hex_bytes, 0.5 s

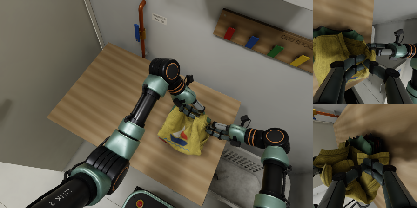R 229 727 215, -68 63 38, 56 78 -29, 0, tips 0 -3 143, 12 4 146, -12 5 146. L 159 646 247, 54 79 -28, 69 -61 -38, 0, tips 0 5 142, 12 -7 144, -12 -7 145. Base. Camera 1608, 2 91 40, 100 -2 0

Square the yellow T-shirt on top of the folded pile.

8067F1809800800800FFF8009327388006FF76F8006FD773800800800800800800FFF800800800800800800800800800800800800
